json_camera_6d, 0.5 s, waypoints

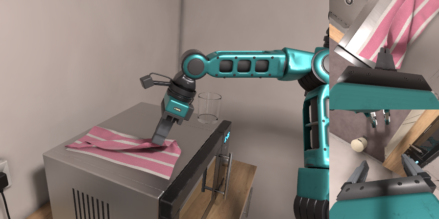R 450 -48 727, -3 93 36, -95 8 -29, 94. L -16 74 662, -40 86 32, -4 -36 93, 2. Camera 656, 3 -93 -36
{"right": {"position": [0.450, -0.048, 0.727], "rotation": [0.298, 0.353, -0.887, -0.954, 0.080, -0.289], "gripper": 0.094}, "left": {"position": [-0.016, 0.074, 0.662], "rotation": [-0.916, -0.361, -0.177, -0.037, -0.363, 0.931], "gripper": 0.002}}

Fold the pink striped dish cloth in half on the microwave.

{"right": {"position": [0.450, -0.048, 0.727], "rotation": [0.298, 0.354, -0.887, -0.954, 0.080, -0.289], "gripper": 0.094}, "left": {"position": [-0.010, 0.122, 0.608], "rotation": [-0.916, -0.361, -0.177, -0.038, -0.361, 0.932], "gripper": 0.000}}
